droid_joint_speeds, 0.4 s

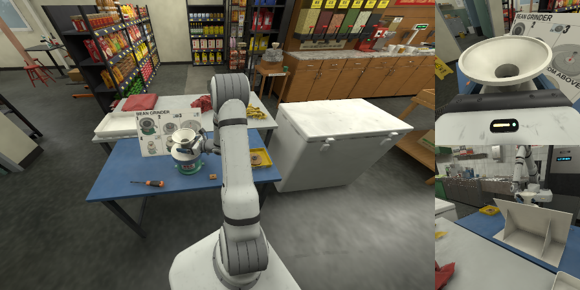R joints 21 38 124 115 67 17, 628 -22 988, 76 60 -25, 62 -79 0, 99. Torso joints 522. Camera -4 110 1558, 64 -35 -68, -48 -88 0

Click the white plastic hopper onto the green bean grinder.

[0.14, -0.08, 0.11, -0.13, 0.05, -0.01, 0.00, 0.000]
